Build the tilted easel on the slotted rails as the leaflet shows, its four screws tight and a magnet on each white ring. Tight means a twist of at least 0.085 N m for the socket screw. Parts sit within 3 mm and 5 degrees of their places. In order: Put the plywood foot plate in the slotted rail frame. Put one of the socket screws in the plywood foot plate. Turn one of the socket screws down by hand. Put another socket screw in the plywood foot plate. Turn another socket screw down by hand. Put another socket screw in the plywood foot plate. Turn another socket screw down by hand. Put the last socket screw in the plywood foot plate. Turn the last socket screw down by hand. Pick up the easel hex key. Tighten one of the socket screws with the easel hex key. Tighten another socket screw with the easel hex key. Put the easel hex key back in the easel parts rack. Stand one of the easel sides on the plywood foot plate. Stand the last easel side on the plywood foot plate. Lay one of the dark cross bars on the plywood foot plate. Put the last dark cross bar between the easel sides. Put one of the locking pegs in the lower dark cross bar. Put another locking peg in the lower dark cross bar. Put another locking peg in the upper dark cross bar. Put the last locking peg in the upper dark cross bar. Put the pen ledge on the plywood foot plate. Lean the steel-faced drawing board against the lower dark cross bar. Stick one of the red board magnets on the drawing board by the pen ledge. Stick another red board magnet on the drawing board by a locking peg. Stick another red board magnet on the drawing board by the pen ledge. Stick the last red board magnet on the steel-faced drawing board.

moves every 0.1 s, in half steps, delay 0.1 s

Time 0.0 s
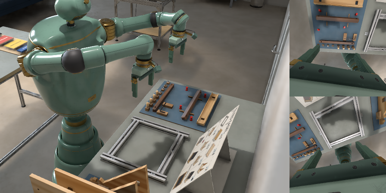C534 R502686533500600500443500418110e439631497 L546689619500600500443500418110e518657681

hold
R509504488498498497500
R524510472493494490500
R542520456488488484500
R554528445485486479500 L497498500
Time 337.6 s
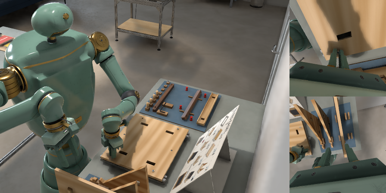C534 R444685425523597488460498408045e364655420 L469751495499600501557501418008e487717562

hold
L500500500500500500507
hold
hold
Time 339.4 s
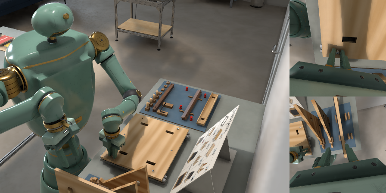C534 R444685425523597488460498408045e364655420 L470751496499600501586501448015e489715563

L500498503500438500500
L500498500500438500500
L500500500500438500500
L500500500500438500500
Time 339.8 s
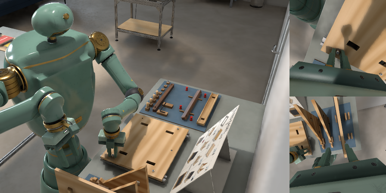C534 R444685425523597488460498408045e364655420 L470751496499600500600501492015e492713563

L501498502500436500500
L501498502500436500500
L500500500500438500500
L500500500500438500500
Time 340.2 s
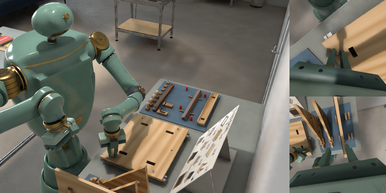C534 R444685425523597488460498408045e364655420 L470751496499600500592501538015e494711563

L500498500500438500500
L500498500500438500500
L498500501500438500500
L498500501500438500500
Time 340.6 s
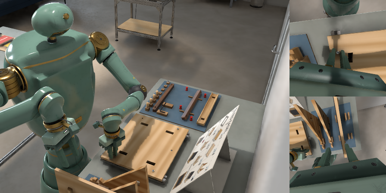C534 R444685425523597488460498408045e364655420 L470751496499600500566501575015e496709562

L500498500500438500500
L500498500500438500500
L498500501500436500500
L498498501500438500500
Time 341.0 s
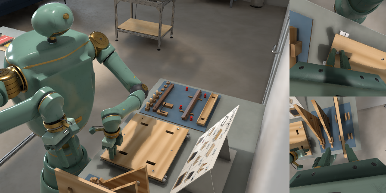C534 R444685425523597488460498408045e364655420 L470751496500600499525501597015e497707562

L500498500500438500500
L500500500501438502500
L500500500501436502500
L501498502500438500500
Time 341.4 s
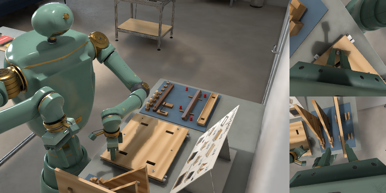C534 R444685425523597488460498408045e364655420 L470751496499600499479500598015e499705561

L500498503500438500500
L498498501500452500500
L498500501500476500500
hold
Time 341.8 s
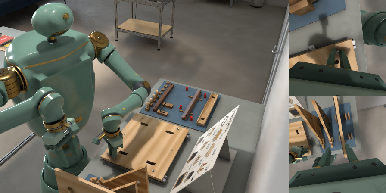C534 R444685425523597488460498408045e364655420 L470751496500600499443501582015e500702561

L498500501
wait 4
L499498498500500500496
hold
L500500500500500500497
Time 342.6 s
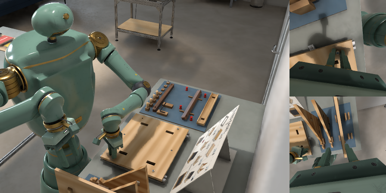C534 R444685425523597488460498408045e364655420 L469751496500600499443500582011e500702561

hold
L501500502500500500497
hold
hold
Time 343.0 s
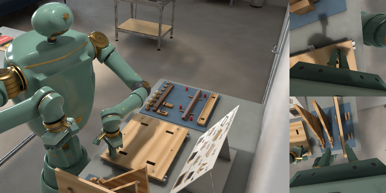C534 R444685425523597488460498408045e364655420 L469751496500600499443500582009e500702561

hold
hold
hold
L500500500
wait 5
L498498501
hold
hold
hold
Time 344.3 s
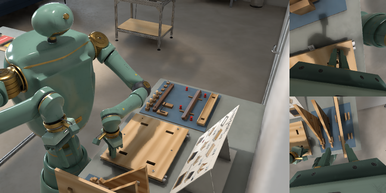C534 R444685425523597488460498408045e364655420 L469751496500600499443500582008e500702561

L500498500500506500500
L498498501500534500500
L498498501500564500500
L498498501500578500500
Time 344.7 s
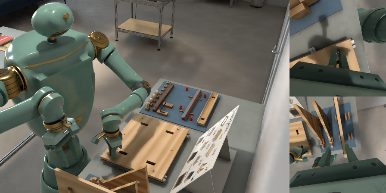C534 R444685425523597488460498408045e364655420 L469751496500600500457500590008e500702561

L500498503500580500500
L500498503500580500500
L501498502500580500500
L501498502500582500500
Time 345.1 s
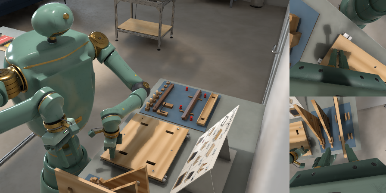C534 R444685425523597488460498408045e364655420 L469751496499600500515500599008e500703561

L501498502500582500500
L500498500500580500500
L500498500500580500500
L500498500498582501500
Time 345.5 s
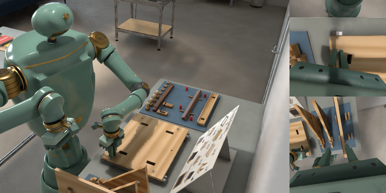C534 R444685425523597488460498408045e364655420 L469751496499600501568500574008e499704561

L500498500498582501500
L500498500500580500500
L500498500499580498500
L500498500498580501500
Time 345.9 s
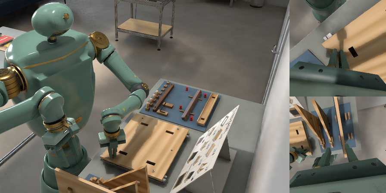C534 R444685425523597488460498408045e364655421 L470751496499600501597501522008e498705562

L500498500498580501500
L500498500500580500500
L500498500500582500500
L500498500500582500500
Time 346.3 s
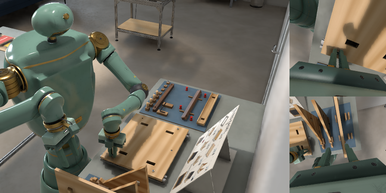C534 R444685425523597488460498408045e364655420 L470751496499600501593501463008e498706562

L500500500498580501500
L498500501498574501500
L498498501500548500500
L498498501500518500500
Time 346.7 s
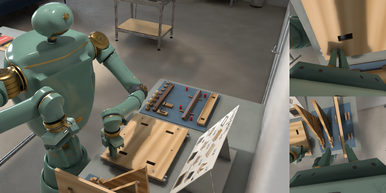C534 R444685425523597488460498408045e364655420 L470751496500600501560501420008e497708562

hold
hold
L498498501500500500507
hold
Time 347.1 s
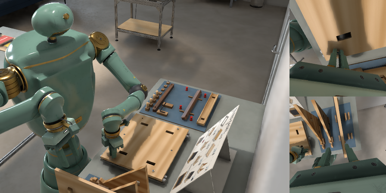C534 R444685425523597488460498408045e364655420 L470751496500600501557501418008e497708562

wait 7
L500500500
hold
hold
L498500501500496500500
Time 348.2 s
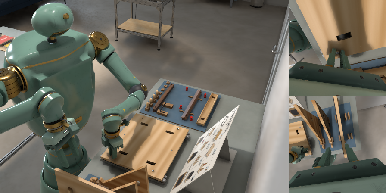C534 R444685425523597488460498408045e364655420 L470751496500600501557501418015e497708562

L498500501500474500500
L500498500500450500500
L500498500500440500500
L500500500500438500500
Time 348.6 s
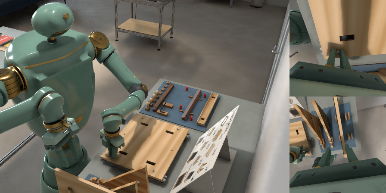C534 R444685425523597488460498408045e364655420 L470751496499600501575501434015e497707562

L500498500500436500500
L500498500500436500500
L498500501500438500500
L498500501500438500500
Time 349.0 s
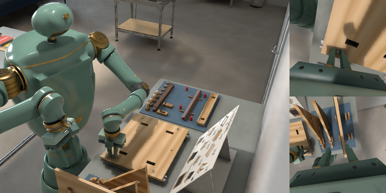C534 R444685425523597488460498408045e364655420 L470751496499600501597501475015e499705562

L500498500500438500500
L500498500500438500500
L500498500502438499500
L500498500500438500500
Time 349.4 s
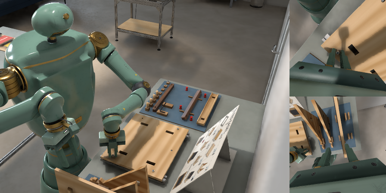C534 R444685425523597488460498408045e364655420 L470751496499600500598501521015e500703561

L498500501500438500500
L498500501500436500500
L500498500500436500500
L500498500500438500500
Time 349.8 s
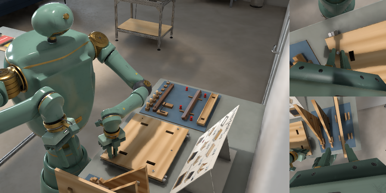C534 R444685425523597488460498408045e364655420 L470751496499600500578501563015e501701561

L500500500500438500500
L500500500500438500500
L501500502502438499500
L500498503500438500500
